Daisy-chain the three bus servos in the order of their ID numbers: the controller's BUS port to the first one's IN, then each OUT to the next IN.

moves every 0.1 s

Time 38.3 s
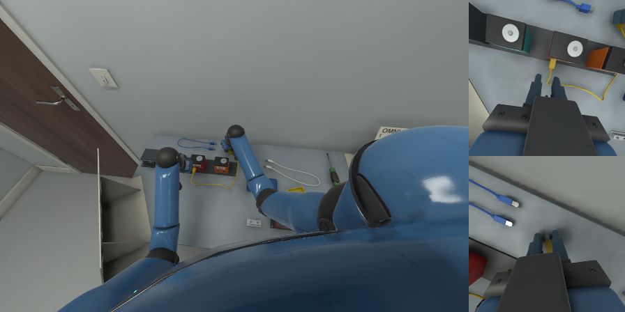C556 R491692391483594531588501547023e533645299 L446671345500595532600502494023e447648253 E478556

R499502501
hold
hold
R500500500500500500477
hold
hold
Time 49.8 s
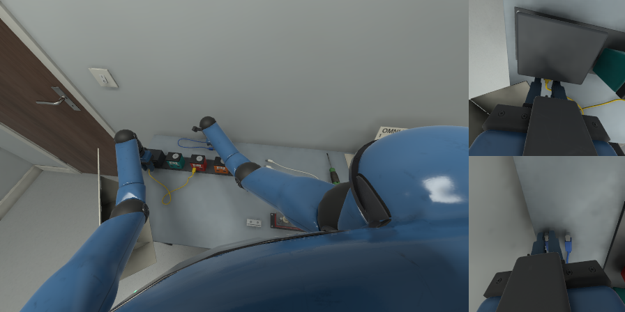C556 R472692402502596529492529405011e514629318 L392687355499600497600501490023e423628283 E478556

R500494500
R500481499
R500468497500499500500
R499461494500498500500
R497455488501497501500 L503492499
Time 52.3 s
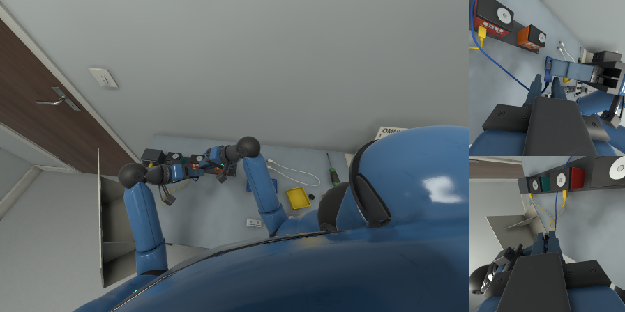C556 R468643335426567510567574502011e543652273 L468645328566564538572432490023e444651240 E478556

hold
L501500500
L500500500
hold
hold
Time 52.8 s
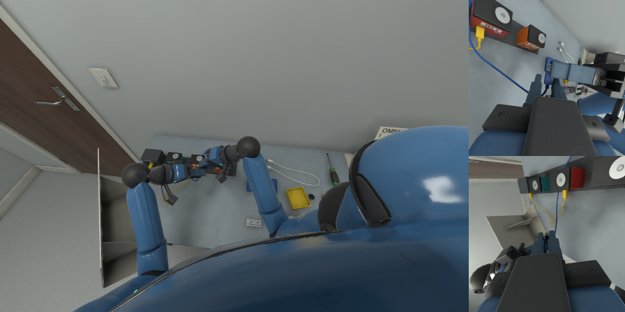C556 R468643335426567510567574502011e543652274 L469646329566564538572431490023e444651240 E478556

hold
L500500500500500499477
hold
hold
hold
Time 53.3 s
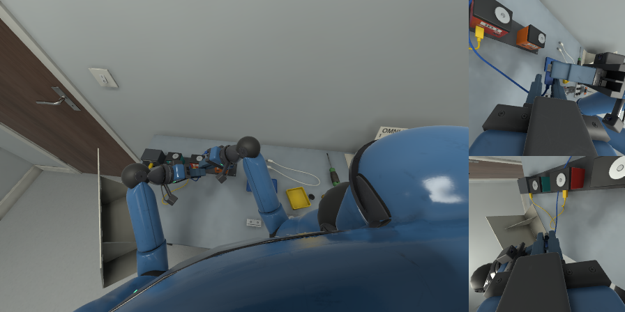C556 R468644335426567510567574502011e543652273 L469646329567563538571431490016e444651240 E478556

hold
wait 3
R501499500500500500512
hold
hold
hold
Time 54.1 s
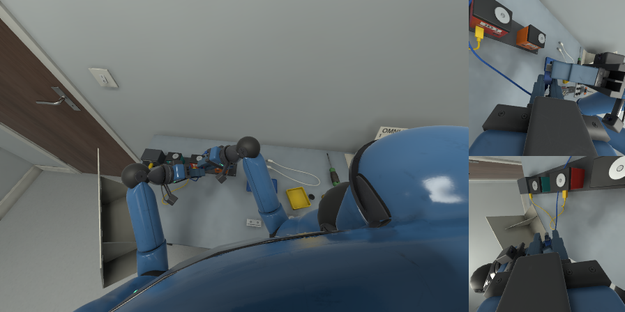C556 R468644335426567510567574502023e543652273 L469646329567564538572431490014e444651240 E478556

hold
hold
R504496499
R512489497
R519485497501500498500 L499504501500500505500
R523486498501501496500 L497514504499499515500
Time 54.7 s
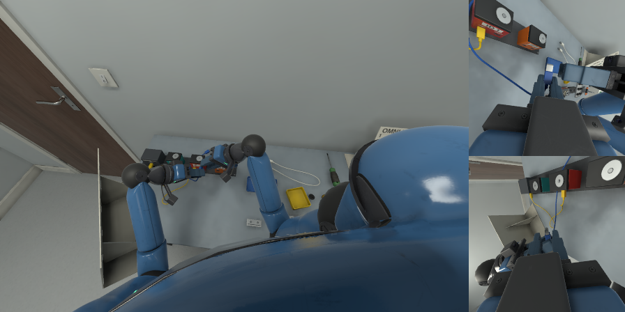C556 R473639335427567511568573502023e543652274 L469647329565566538574433490014e444651240 E478556

R523496501503504490500 L495525507498499524500
R522511505505508482500 L491535510497498532500
R523520508506512479500 L486543514497498535500
R527523511505514481500 L482550517497500533500
R529518513503514489500 L481551519499502526500
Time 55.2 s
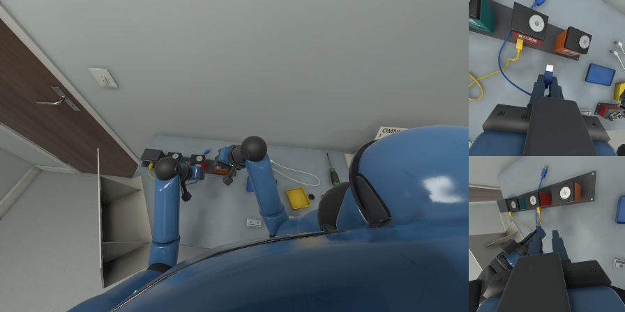C556 R486645338453584528586550494023e543652273 L462668336519592534598482494014e448650245 E478556

R530510514501512499500 L483547520500503517500
R524504511501509504500 L488539518501502509500
R511501505 L494530516501501504500
L497520512
R499500500500500500500 L498510507
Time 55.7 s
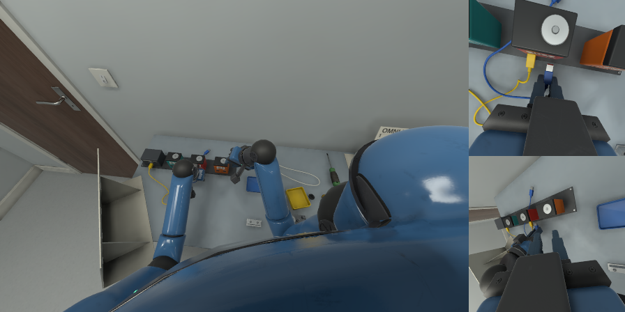C556 R496648343456583535584551484023e546652268 L457688345503594534600500491014e449650247 E478556

L499504504
hold
hold
hold
hold
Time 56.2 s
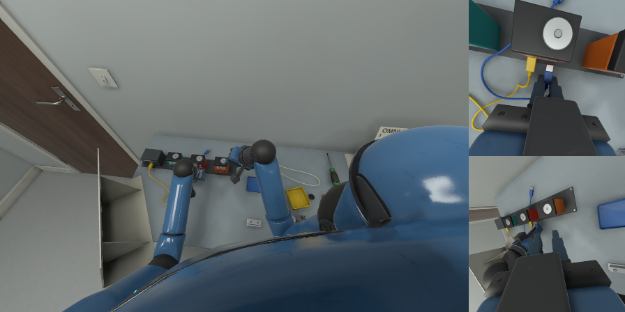C556 R496648343456583535584551483023e546652268 L457689346504594534600500491014e449650248 E478556

hold
L501500502502501500500
L502500503503501500500
L502499504
L501499505
L500500506
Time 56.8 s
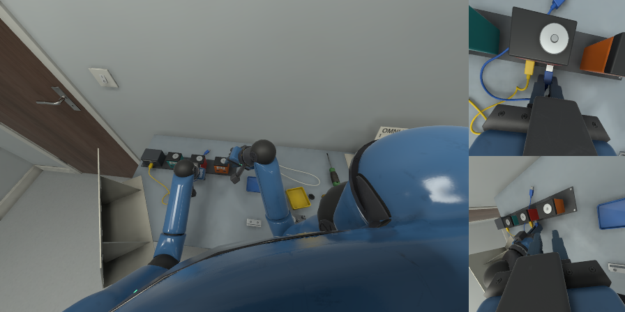C556 R496648343456583535584551483023e546652268 L457689348504593536600500490014e449650248 E478556

L501500506
L501500507
L501500508
L501500508
L501500509
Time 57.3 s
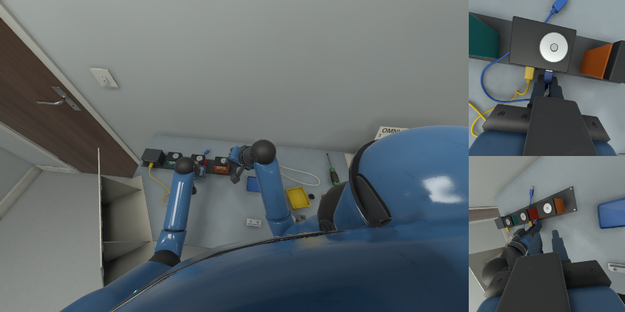C556 R496648343456583535584552484023e546652268 L457689350504593536599500490014e449649251 E478556

L502500511
L502500511
L502500511
L501500510
L501500507
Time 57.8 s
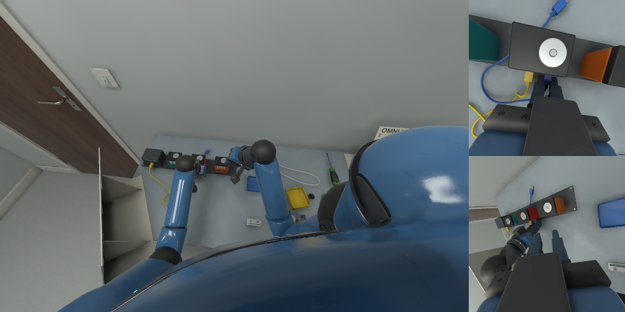C556 R496648343456583535584552484023e546653269 L458689352504594535599500490014e449648254 E478556

L501500505
L501500503
L501500502
hold
hold
L500500500500500500500
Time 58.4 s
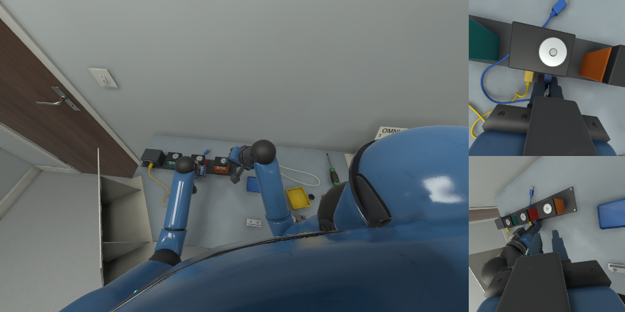C556 R496648343456583535584551484023e546652268 L457689351504593536600500490014e449649252 E478556

hold
hold
hold
L500500500500500500510
L500500500500500500509
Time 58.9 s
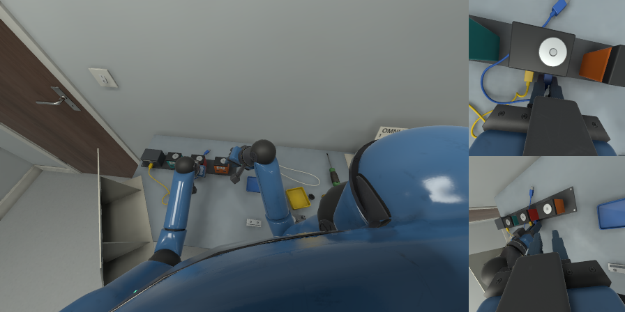C556 R496648343456583535584551483023e546652268 L457689350504593536600500490014e449649251 E478556

hold
hold
L500500500
hold
L500498500
